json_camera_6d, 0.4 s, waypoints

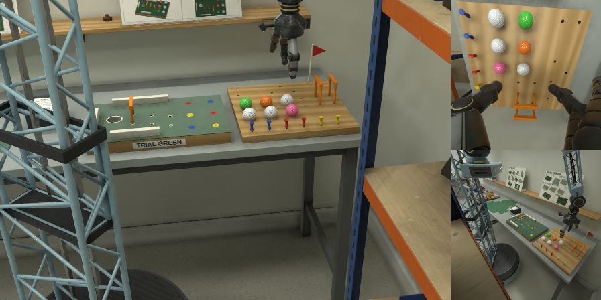R 207 -279 1863, 3 87 50, -12 -49 86, 93, tips 0 -60 176, 30 124 157, 0 57 178, -30 124 157. Base. Camera 832, -3 -87 -50
{"arm": {"position": [0.207, -0.279, 1.863], "rotation": [-0.992, 0.087, -0.094, -0.125, -0.489, 0.863], "gripper": 0.093, "thumb": [0.000, -0.060, 0.176], "index": [0.030, 0.124, 0.157], "middle": [0.000, 0.057, 0.178], "ring": [-0.030, 0.124, 0.157]}, "base": [0.000, 0.000, 0.000]}

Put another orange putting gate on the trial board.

{"arm": {"position": [0.300, -0.281, 1.883], "rotation": [-0.992, 0.091, -0.091, -0.124, -0.492, 0.862], "gripper": 0.094, "thumb": [0.000, -0.060, 0.176], "index": [0.030, 0.124, 0.157], "middle": [0.000, 0.058, 0.178], "ring": [-0.030, 0.124, 0.157]}, "base": [0.000, 0.000, 0.000]}
